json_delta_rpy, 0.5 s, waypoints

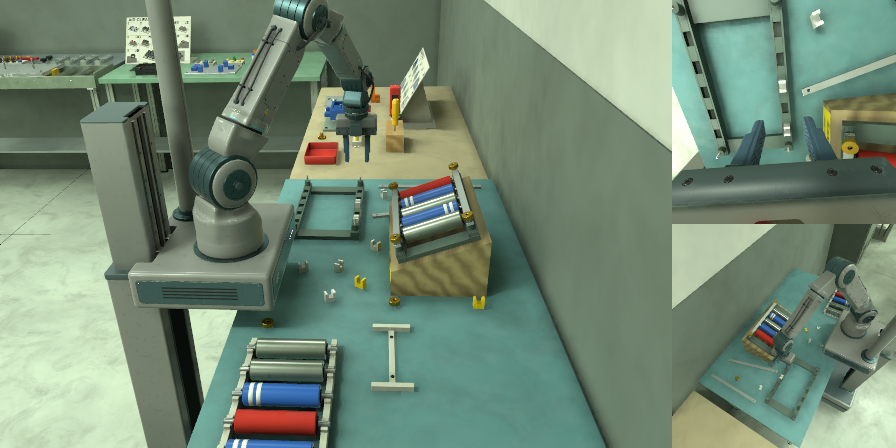R 318 446 1038, 0 1 -100, 100 -1 0, 44. Base. Camera 401 -1125 1637, -8 89 -46, 100 8 -3

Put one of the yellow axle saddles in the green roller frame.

{"arm": {"position": {"x": 23.4, "y": -188.9, "z": 30.3}, "rotation": {"roll": 5.0, "pitch": 0.2, "yaw": 0.1}}, "base": {"forward": 0.2, "left": 0.0, "turn_left": 0.0}}
